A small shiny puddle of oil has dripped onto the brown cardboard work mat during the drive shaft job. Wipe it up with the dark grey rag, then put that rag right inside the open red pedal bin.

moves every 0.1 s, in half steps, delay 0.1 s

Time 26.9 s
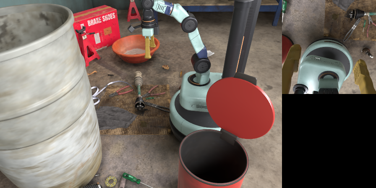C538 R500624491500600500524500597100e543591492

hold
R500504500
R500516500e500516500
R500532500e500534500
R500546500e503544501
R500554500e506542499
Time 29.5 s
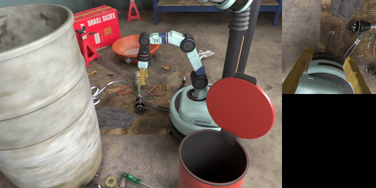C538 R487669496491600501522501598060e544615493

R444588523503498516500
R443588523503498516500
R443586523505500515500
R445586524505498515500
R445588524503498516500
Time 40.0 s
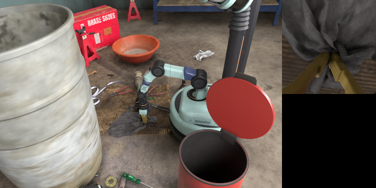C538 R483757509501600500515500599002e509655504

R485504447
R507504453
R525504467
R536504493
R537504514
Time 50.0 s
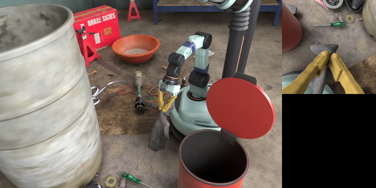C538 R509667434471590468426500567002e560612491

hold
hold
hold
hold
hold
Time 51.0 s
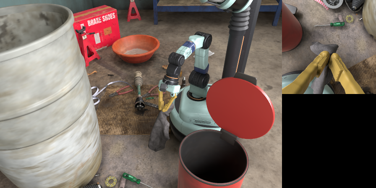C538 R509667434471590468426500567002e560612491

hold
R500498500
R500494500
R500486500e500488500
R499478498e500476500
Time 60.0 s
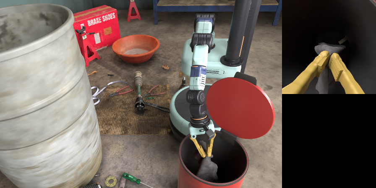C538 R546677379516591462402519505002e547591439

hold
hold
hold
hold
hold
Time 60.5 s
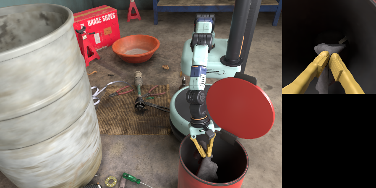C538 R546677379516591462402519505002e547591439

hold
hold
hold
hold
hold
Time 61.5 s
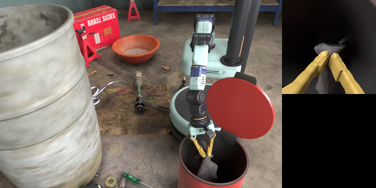C538 R546677379516591462402519505002e547591439

R500498500500500500540
R500498500500500500540
R500496500500500500540
R500496500500500500540
R500496500500500500528
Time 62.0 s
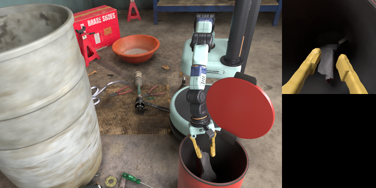C538 R546677379516591462402519505042e547590439

R500492500
R500472500498500501500
R500446500
R500418500496500502500
R500404500496500502500
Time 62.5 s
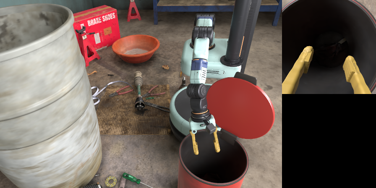C538 R546669379515591461402518505060e547584440

R502398499496500500500
R502398499496500500500
R501408502
R501420502498500501500
R500436500
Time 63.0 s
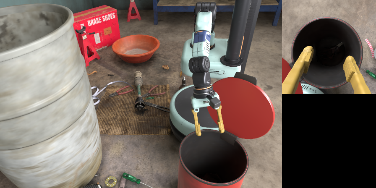C538 R546643379514589457402518505060e549566446

R500452500
R500472500500500500500
hold
hold
hold
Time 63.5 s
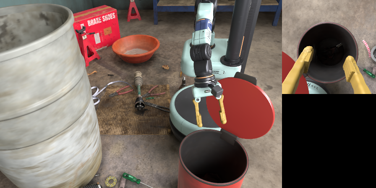C538 R546635379514589457402517505060e550561449

hold
hold
hold
hold
hold
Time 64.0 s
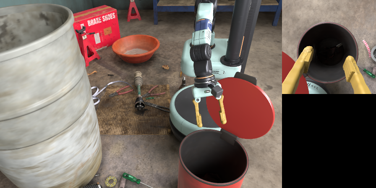C538 R546635379514589457402517505060e550561449

hold
hold
hold
hold
hold
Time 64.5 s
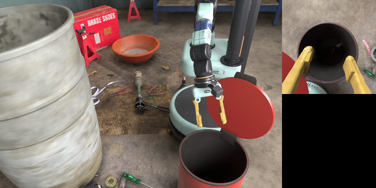C538 R546635379514589457402517505060e550561449

hold
hold
hold
hold
hold
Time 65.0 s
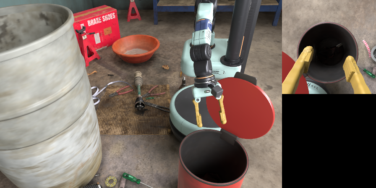C538 R546635379514589457402517505060e550561449

done
